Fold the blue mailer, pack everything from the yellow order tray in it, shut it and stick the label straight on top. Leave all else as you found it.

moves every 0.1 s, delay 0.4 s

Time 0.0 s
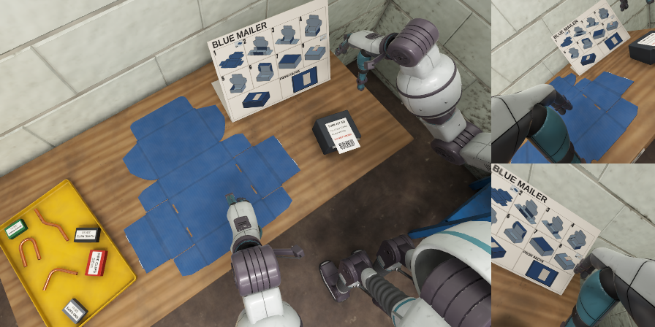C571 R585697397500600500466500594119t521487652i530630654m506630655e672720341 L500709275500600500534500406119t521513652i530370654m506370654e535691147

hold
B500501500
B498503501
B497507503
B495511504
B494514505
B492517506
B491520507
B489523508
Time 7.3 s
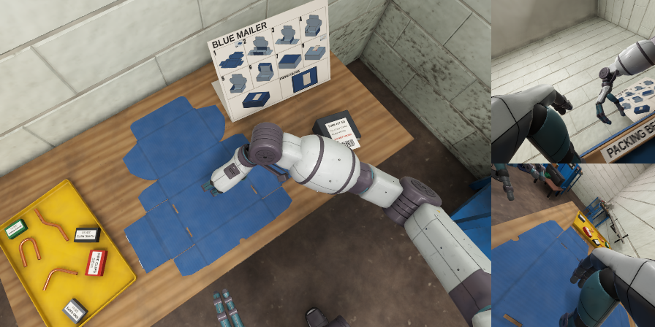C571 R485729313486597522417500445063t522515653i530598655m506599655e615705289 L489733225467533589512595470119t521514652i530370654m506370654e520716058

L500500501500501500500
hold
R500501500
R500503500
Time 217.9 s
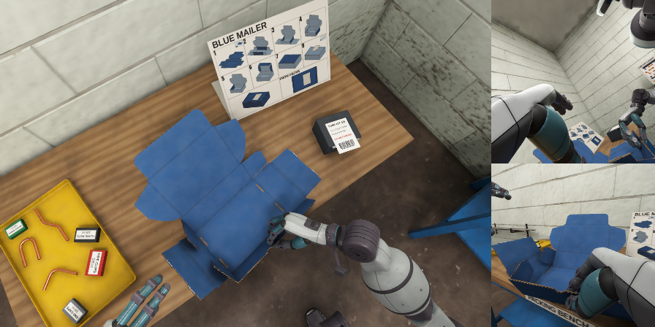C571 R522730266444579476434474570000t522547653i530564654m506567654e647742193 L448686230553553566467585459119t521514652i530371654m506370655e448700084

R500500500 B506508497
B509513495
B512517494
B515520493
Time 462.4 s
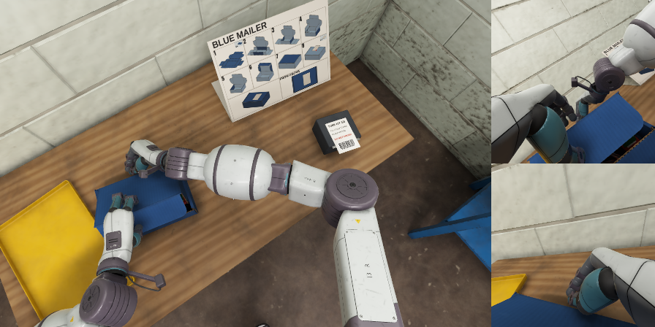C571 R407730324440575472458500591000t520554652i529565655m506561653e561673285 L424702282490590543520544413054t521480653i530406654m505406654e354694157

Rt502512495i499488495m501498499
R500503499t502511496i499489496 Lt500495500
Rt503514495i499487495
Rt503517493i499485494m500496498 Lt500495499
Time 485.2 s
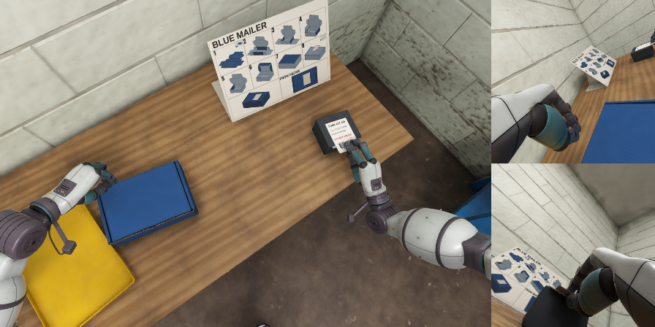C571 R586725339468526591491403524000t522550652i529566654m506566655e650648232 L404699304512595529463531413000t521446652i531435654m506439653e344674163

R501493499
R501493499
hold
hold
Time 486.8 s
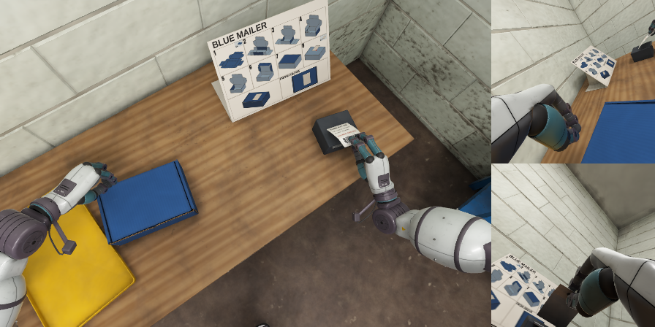C571 R583708338469526591491403524000t522551652i529566654m506565655e654635229 L404699304512595529463531413000t521446652i531435654m506439653e344674163

R465495489
R462498489499499500500
R462499489499499500500
R463499488
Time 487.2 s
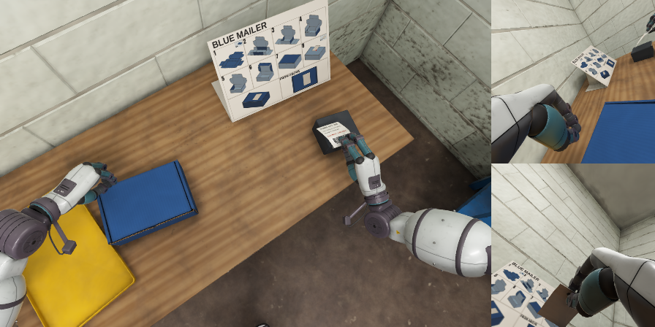C571 R573702334468527591491404525000t522551652i529566654m506565655e654633228 L404699304512595529463531413000t521446652i531435654m506439653e344674163

R463500488499499500500
R463500488
R463499488499499500500
R463500489499499499500e491517511
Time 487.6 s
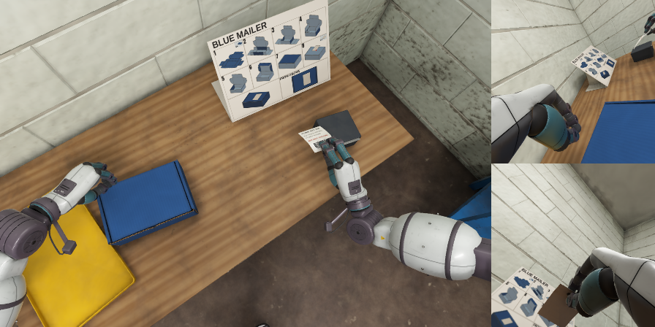C571 R557700329468529590490404527000t522551652i529566654m506565655e653638230 L404699304512595529463531412000t521446652i531435654m506439653e344674163

R463500489499499499500
R462498490499499500500
R463498490499499500500
R463498488499499500500
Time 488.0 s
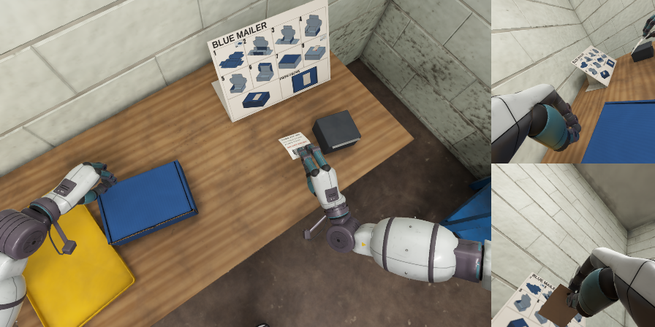C571 R541700324468530590489405528000t522551652i529566654m506565655e650646233 L404699304512595529463531412000t521446652i531435654m506439653e344674163

R463499487499499500500
R462499487499499499500e483524513
R462500487499499499500 Le499498500
R462499487499499500500
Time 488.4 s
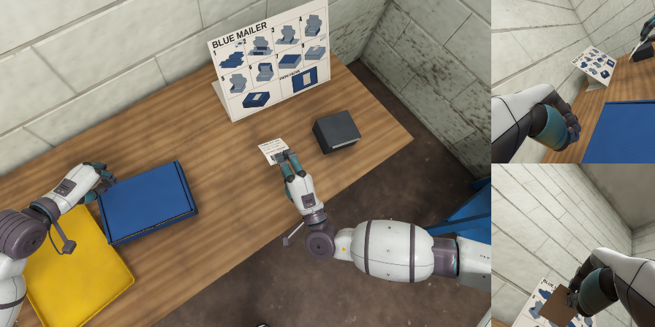C571 R525700320467532589488405529000t522551652i529566654m506565655e644655238 L404699304512595529463531412000t521446652i531435654m506439653e344674163

R462498487499499500500
R463499487
R463499488499499500500e475525512
R463499488
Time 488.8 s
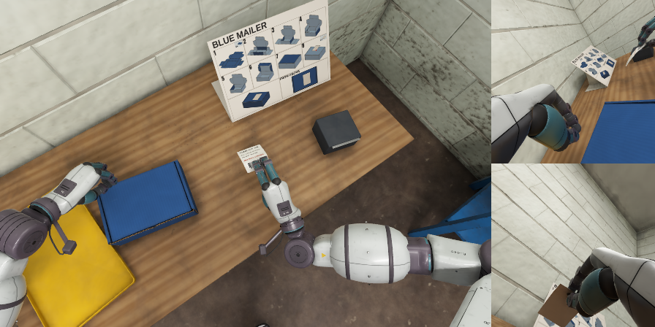C571 R508699314467533588487406531000t522551652i529566654m506565655e637666244 L404699304512595528463531412000t521446652i531435654m506439653e344674163

R463499488499499500500
R464500489e470524510
R464500489499499499500
R464500489499499499500
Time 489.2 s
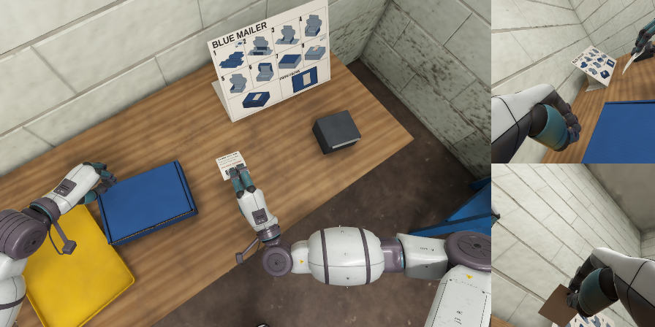C571 R490699308466535587487406532000t522551652i529566654m506565655e623681250 L404699304512595529463531412000t521446652i531435654m506439653e344674163

R467499489e469520508
R479499493499500500500
hold
hold
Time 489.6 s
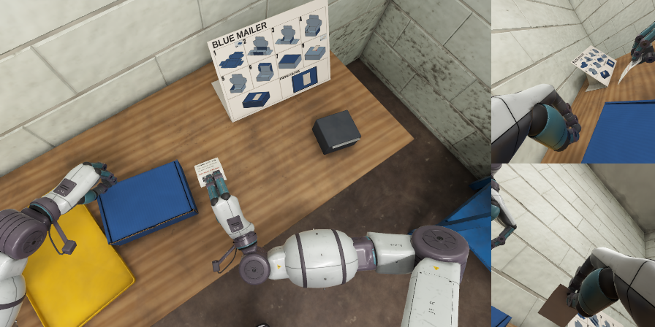C571 R476699304466536587486407533000t522551652i529566654m506565655e613689253 L404699304512595529463531412000t521446652i531435654m506439653e344674163

hold
Rm500491495
hold
R499500500
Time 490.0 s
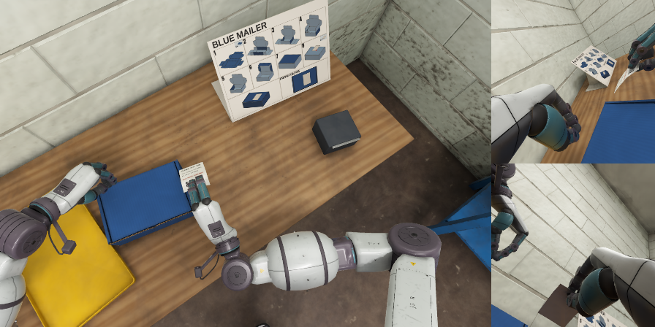C571 R466699301466537586485407534000t522551652i529566654m506565655e605695255 L404699304512595529463531413000t521446652i531435654m506439653e344674163

R499500499
hold
hold
hold
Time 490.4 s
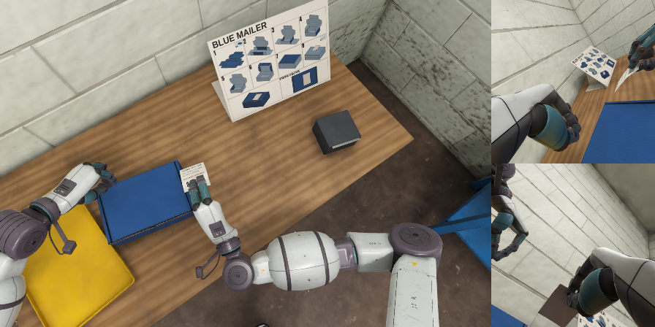C571 R467699301466537586485407534000t522551652i529566654m506565654e605694255 L404699304512595529463531413000t521446652i531435654m506439653e344674163

R487501497
R474502494500499500500t501517494m501492496
R468503493e470516505
R469503493
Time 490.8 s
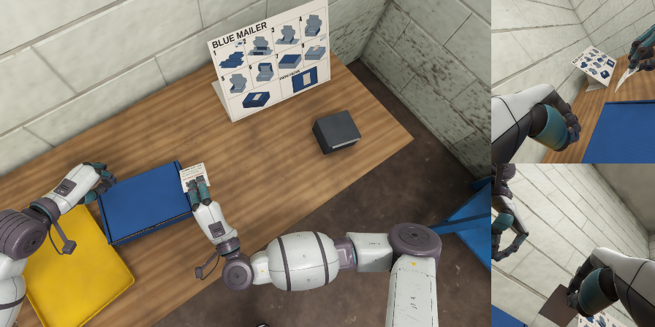C571 R467699301466537586486407534000t522551652i529566654m506565654e605695255 L404699304512595529463531413000t521446652i531435654m506439653e344674163

R470503492e469514504
R470503491500499500500
R470503492
R471505493e471512502
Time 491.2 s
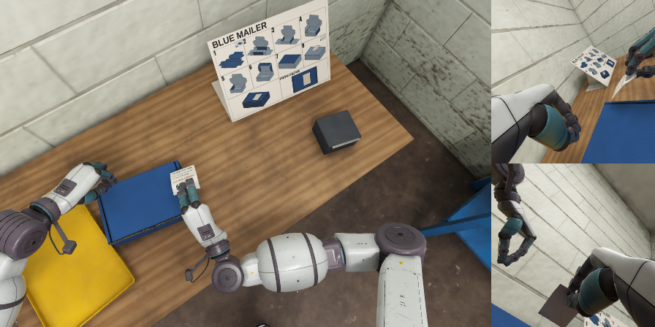C571 R456699299465537586485407534000t522551652i529566654m506565654e593701257 L404699304512595529463531412000t521446652i531435654m506439653e344674163

R475504494
R479504495
R482504495
R483504495e483504500
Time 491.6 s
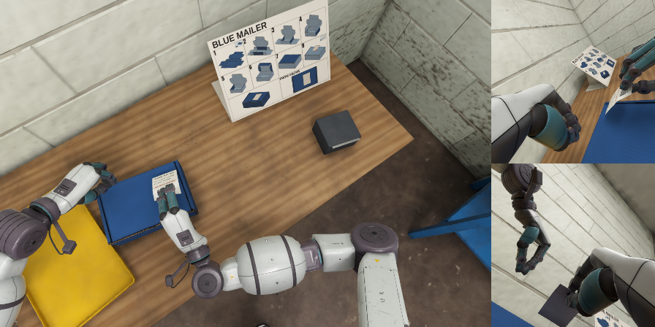C571 R443701295464537586485407534000t522551652i529566654m506565654e580707258 L404699304512595529463531412000t521446652i531435654m506439653e344674163

R483504496500499500500
R482505496
R482505496
R484503496
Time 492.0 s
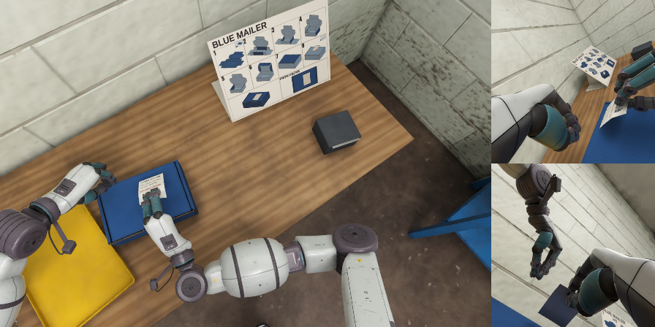C571 R435703293464537586485407534000t522551652i529566654m506565654e573710257 L404699304512595529463531412000t521446652i531435654m506439653e344674163

R491502497
R497501498
hold
hold
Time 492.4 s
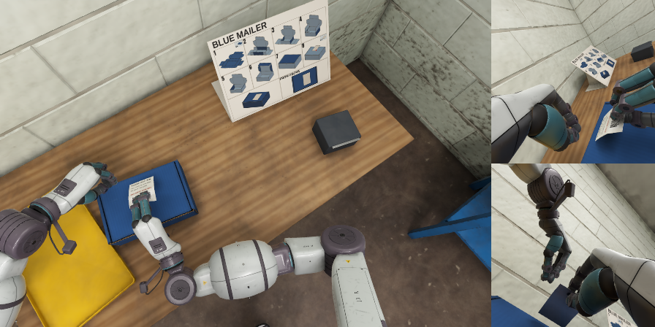C571 R427705292464537586485407534000t522551652i529566654m506565654e565713257 L404699304512595529463531412000t521446652i531435654m506439653e344674163

hold
R500505500e501499502
R501510500
R501511500
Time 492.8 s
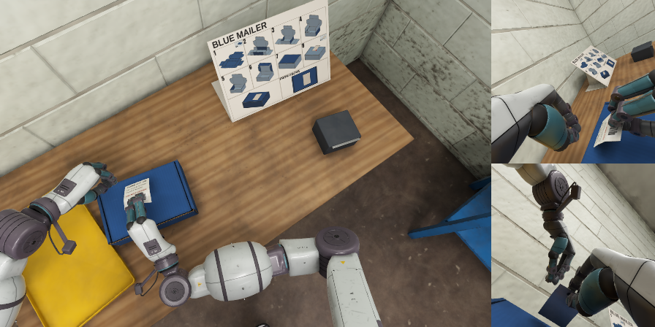C571 R425705291464537585485407534000t522551652i529566654m506565654e563714256 L404699304512595529463531413000t521446652i531435654m506439653e344674163

R501509499
R502509497499500500500
R502509496
R502508496499500499500
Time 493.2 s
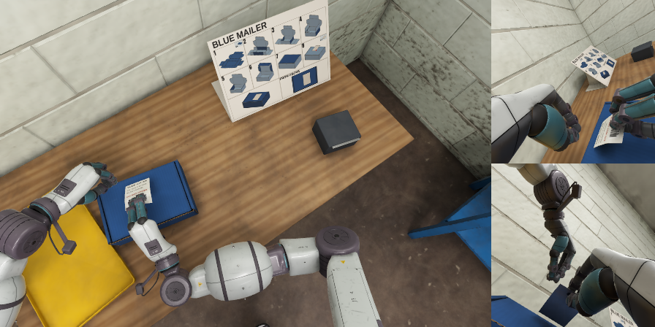C571 R425707291464537585485407534000t522551652i529566654m506565654e563714256 L404699304512595529463531412000t521446652i531435654m506439653e344674163

R503507496498500499500
R503507496e502500499
R502508497
R501508497
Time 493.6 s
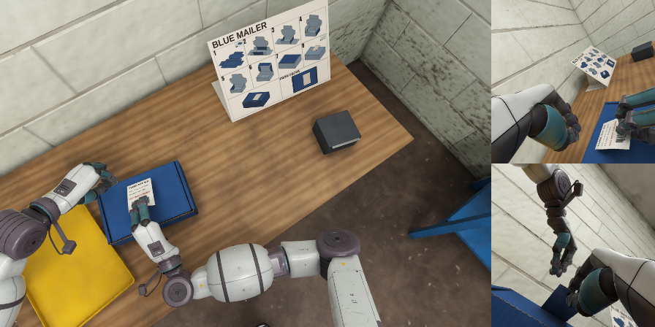C571 R426712290464538585485407535000t522551652i529566654m506565654e564715254 L404699304512595529463531413000t521446652i531435654m506439653e344674163

R501508496499500499500
hold
hold
R500500500
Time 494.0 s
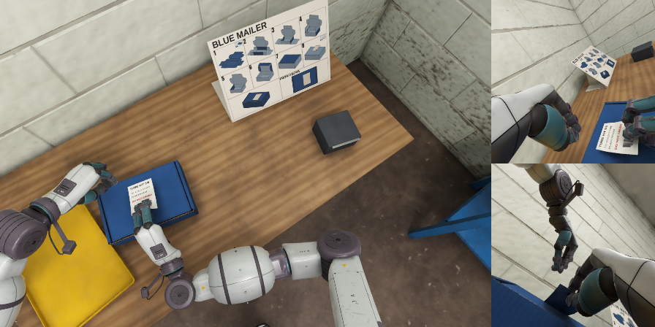C571 R426714288464539584484408536000t522551652i529566654m506565654e565716254 L404699304512595529463531413000t521446652i531435654m506439653e344674163

hold
L501502500
L509511501
L517521503
